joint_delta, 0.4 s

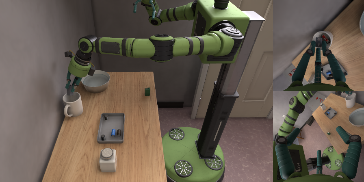R joints 60 33 -15 123 -77 88 4, 393 -48 376, 12 88 -45, 98 -19 -11, 102. L joints 97 25 -105 44 -89 61 3, 734 262 150, 47 4 -88, -28 -94 -19, 20. Torso joints 830. Camera 447 986 715, 0 -77 -63, -100 1 0

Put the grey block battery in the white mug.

R500499499499500500499500 L473488502470500479486490
